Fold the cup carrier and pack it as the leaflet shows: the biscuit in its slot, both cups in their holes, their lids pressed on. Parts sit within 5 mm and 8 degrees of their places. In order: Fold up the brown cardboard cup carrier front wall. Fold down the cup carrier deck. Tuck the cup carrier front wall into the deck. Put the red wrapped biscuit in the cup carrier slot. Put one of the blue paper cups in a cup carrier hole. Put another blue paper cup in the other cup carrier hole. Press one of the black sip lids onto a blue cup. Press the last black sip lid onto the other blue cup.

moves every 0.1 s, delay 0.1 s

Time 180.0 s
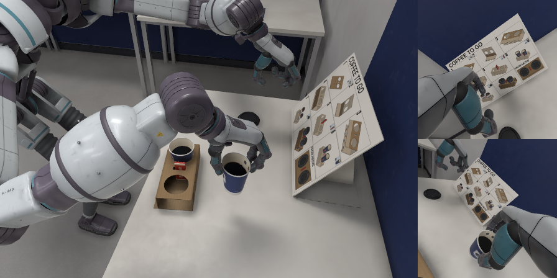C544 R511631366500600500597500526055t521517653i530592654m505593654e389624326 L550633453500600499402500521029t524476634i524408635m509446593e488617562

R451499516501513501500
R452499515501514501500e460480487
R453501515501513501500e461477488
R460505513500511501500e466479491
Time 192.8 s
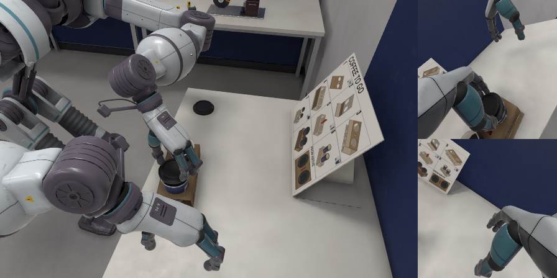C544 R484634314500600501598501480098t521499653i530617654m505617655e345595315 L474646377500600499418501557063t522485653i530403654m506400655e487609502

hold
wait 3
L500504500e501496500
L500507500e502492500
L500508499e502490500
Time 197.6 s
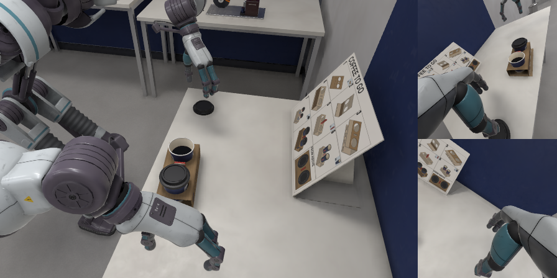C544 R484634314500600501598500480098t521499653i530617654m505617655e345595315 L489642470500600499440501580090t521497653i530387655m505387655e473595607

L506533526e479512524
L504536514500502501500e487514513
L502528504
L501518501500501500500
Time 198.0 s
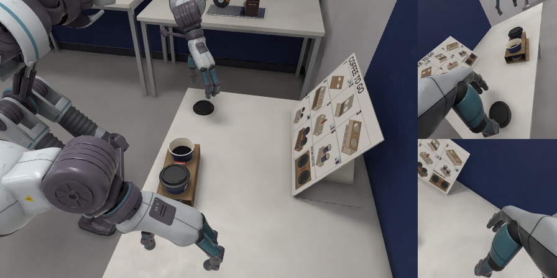C544 R484634314500600501598501480098t521499653i530617654m505617655e345595315 L491654482500600499444500583090t521497653i530387655m505387655e463600618

L500508500
hold
hold
L500500500
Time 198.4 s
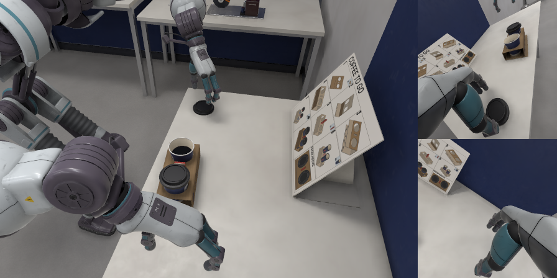C544 R484634314500600501598501480098t521499653i530617654m505617655e345595315 L491659483500600499445500583090t521497653i530387655m505387655e463602619

L500501500
L500505500
L501510500t500496500i500502500m500502500
L501517499t500497500i500501500m500501500
L501522499t500493500i500503500m500502500
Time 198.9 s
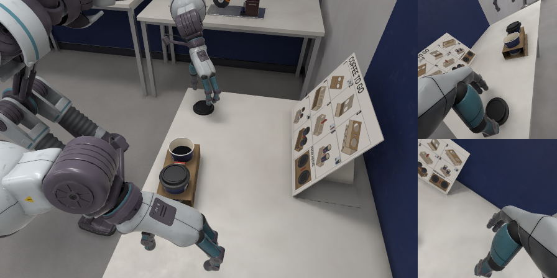C544 R484634314500600501598501480098t521499653i530617654m505617655e345595315 L492661483500600499445500583089t521497653i530387655m505387655e463603619

L501522499t500499500i500502500
L500520500t500498500
L499516500t500501500i500501500m500502500e500504499
L499513500
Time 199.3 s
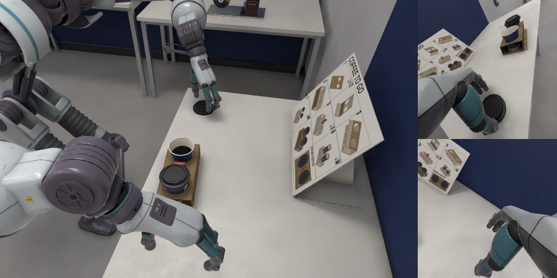C544 R484634314500600501598501480098t521499653i530617654m505617655e345595315 L492669482500600500445500583082t521492653i530390655m505389655e462608618

L500506500
hold
hold
Lt500498500i500502500m500502500
Lt500494500i500505500m500505500
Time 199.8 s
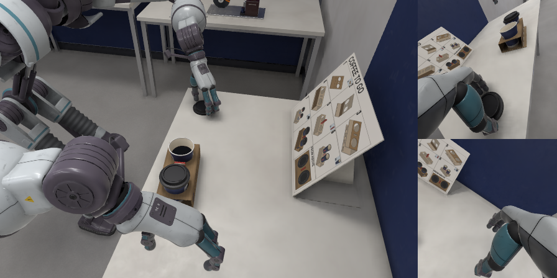C544 R484634314500600501598501480098t521499653i530617654m505617655e345596315 L492673482500600499445500583082t521493653i530390655m506390655e462608618

Li500505500
Lt500495500i500505500m500505500
Lt500495500i500505500m500505500
Li500505500m500505500
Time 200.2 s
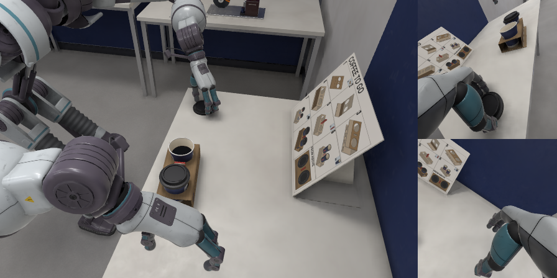C544 R484634314500600501598501480098t521499653i530617654m505617655e345596315 L492673482500600499445500583070t521487653i530396655m506396655e462608618

Lt500496500i500505500m500505500
Lt500501500i500505500m500501500
Li500501500
Lt500495500i500502500m500501500
L500500500t500489500i500504500m500503500
L500494499t501486499i500506499m500504499
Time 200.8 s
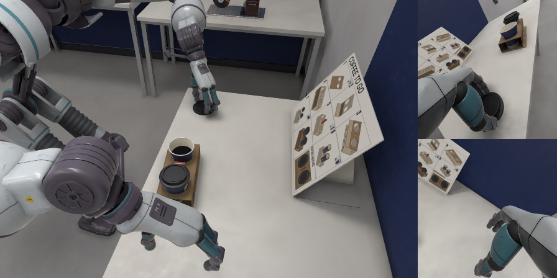C544 R484634314500600501598501480098t521499653i530617654m505617655e345596315 L492673482500600499445500583065t521486653i530401655m506399655e462608618

L500486497500499500500t501488499i500507499
L499473494500497500500t501488499i500508499m500507498
L499462491500496500500
L498451488500496500500e513479489
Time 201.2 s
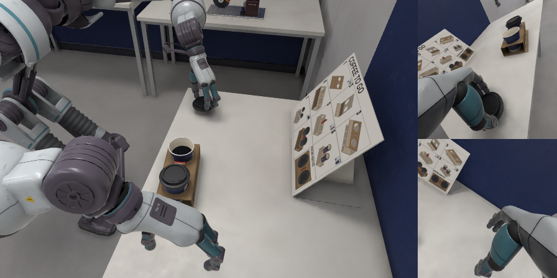C544 R484634314500600501598501480098t521499653i530617654m505617655e345596315 L491665481500600499443501582063t522484653i530401654m505399655e463607617

L496447485501495500500t500488499e517475484
L495448476501493500500e524477473
L494456466500491500500e530482461
L492471455500489500500e536488448
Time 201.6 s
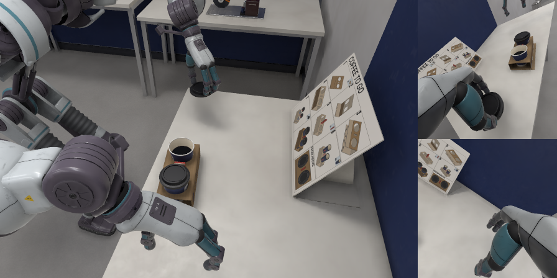C544 R484634314500600501598501480098t521499653i530617654m505617655e345595315 L490644473500600499436501577063t522484653i530401654m505399655e470598610

L491484448501488500500e537493437
L489495445501488500500e535498430
L489499444500488499500e530499428
L488502444500487499500e525501426
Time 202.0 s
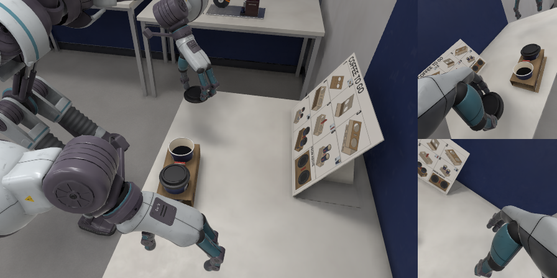C544 R484634314499600501598501480098t521499653i530617654m505617655e345595315 L486638452499600500424500564063t522484653i530401654m505399655e485594586

L488499444500487499500e520499425
L488500445500488500500e515499426
L488502445500488500500e510500426
L488501444500488499500e505499427
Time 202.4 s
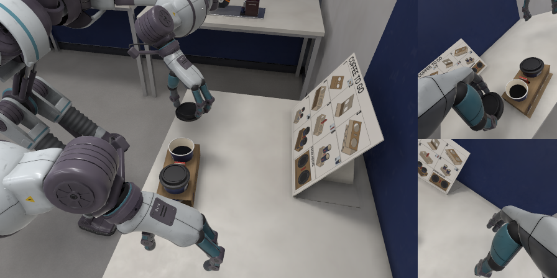C544 R484634314499600501598501480098t521499653i530617654m505617655e346596315 L481638429499600500413499549063t522484653i530401654m505399655e493594555

L488503446500489499500e500500430
L490510457500491499500e497505445
L493518471500493499500e496510463
L497520485e497511482
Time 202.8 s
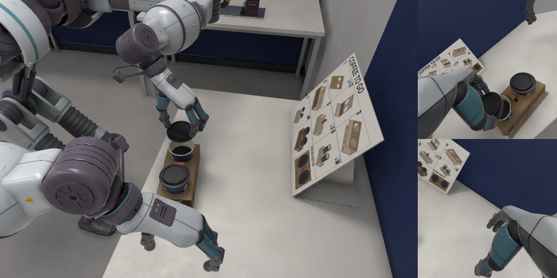C544 R484634314499600501598501480098t521499653i530617654m505617655e346596315 L476641409500600500407500536063t522484653i530401654m505399655e494595527

L499517495e499509495
L500509500
L500503501
hold
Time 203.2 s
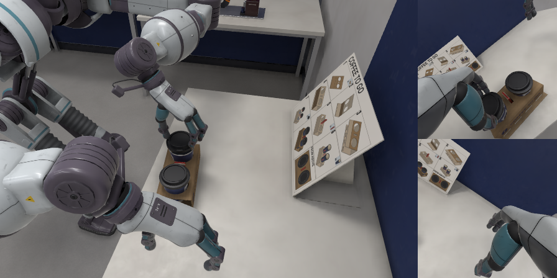C544 R484634314499600501598501480098t521499653i530617654m505617655e345596315 L476646406500600500406500534063t522484653i530402654m505399655e493598522

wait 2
L500500500
hold
L499500499
hold
